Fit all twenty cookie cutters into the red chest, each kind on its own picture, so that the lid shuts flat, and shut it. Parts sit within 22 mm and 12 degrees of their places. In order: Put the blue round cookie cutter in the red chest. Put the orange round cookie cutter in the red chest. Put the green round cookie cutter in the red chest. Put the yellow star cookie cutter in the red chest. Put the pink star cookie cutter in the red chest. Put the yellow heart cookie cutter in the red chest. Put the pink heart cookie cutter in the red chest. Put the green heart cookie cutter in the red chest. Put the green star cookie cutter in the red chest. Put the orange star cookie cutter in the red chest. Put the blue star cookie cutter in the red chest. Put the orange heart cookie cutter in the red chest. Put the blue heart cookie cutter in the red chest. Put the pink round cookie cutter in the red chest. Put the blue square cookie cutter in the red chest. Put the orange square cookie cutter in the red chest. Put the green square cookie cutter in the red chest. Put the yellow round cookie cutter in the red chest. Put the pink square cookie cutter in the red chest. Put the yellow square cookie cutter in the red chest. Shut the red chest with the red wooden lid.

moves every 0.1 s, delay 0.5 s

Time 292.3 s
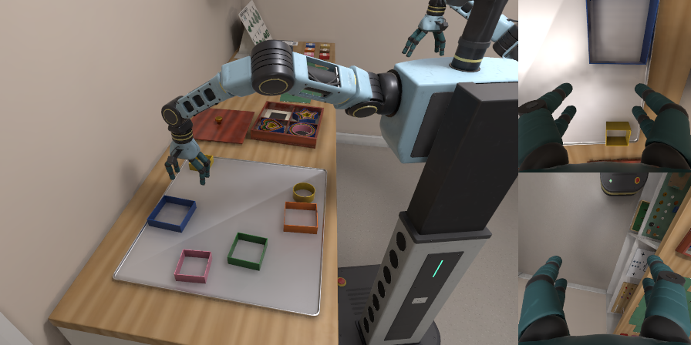C539 R664603574499600501400500491112t519434631i519566631m481566631r481434631e710580522 L449656453501600498404502527081t519547631i519450631m481451631r481549631e510563426

L529499553
L530498553
L531497553
L530497553
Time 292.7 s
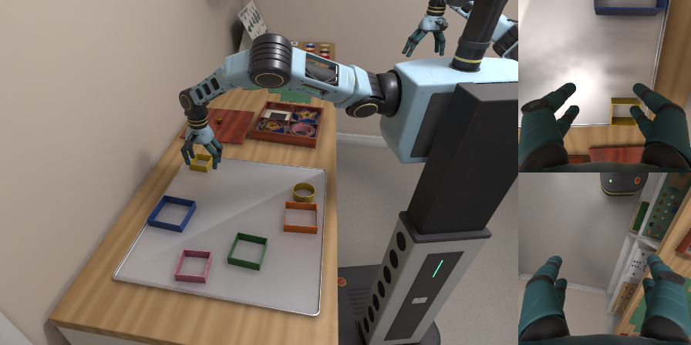C539 R664603574499600501400500491112t519434631i519566631m481566631r481434631e710580522 L458655472501600498404502527076t519546631i519453631m481454631r481546631e509561431

L531499553
L531500552e489528519
L532501552501501500500
L532501552
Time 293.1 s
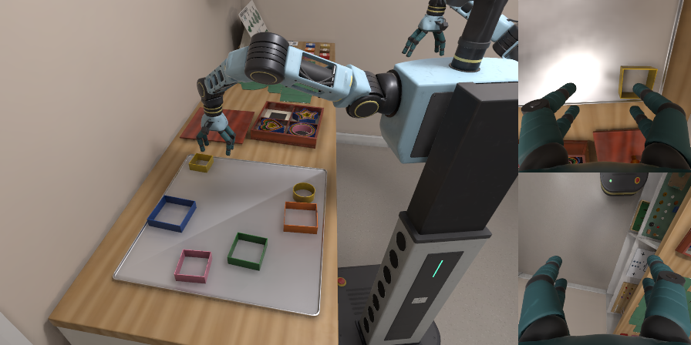C539 R664603574499600501400500491112t519434631i519566631m481566631r481434631e710580522 L467655490502600498404502527076t519546631i519454631m481454631r481546631e507561437

L531501550
L526500544e497600520
Re499500500 L523500540
L527499543
